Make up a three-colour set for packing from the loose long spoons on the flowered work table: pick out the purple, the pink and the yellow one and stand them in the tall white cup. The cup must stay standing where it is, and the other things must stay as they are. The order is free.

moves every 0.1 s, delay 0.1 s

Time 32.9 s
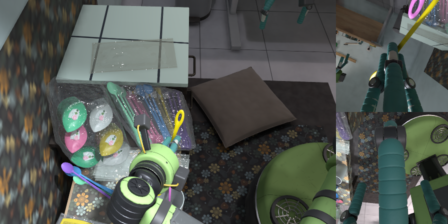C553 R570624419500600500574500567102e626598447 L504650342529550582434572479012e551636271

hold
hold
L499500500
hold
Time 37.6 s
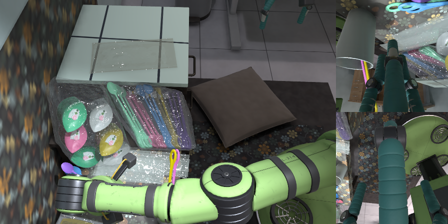C553 R570624419500600500574500567102e626598447 L476692329532589533406524525020e527631305

L482524507490516516500
L483523507490516516500
L485522506490516516500
L486521506490517516500
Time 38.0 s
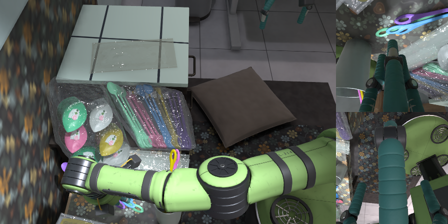C553 R570624419500600500574500567102e626598447 L470700331520597517409511541020e526631308

L489521504490516515500
L491520502490516515500
L495516501492513513500
L497509501
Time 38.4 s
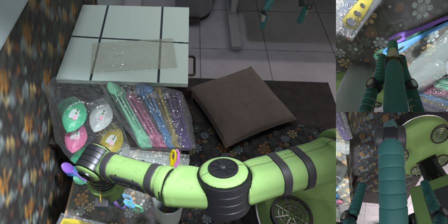C553 R570624419500600500574500567102e626598447 L466707333505600503418502557020e526631307

hold
L499500500500501501500
L500500500
hold
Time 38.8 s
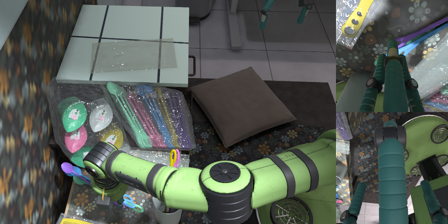C553 R570624419500600500574500567102e626598447 L465709333500600500421500561020e527631305

L500502500500500500480
L500514500
L501526500
L501530500
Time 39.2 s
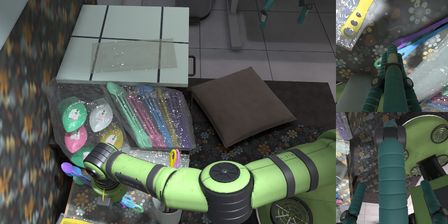C553 R570623419500600500574500567102e626598447 L465711333499600500421499561002e526631306

L500524500
L500514500
L500508500
L500506500
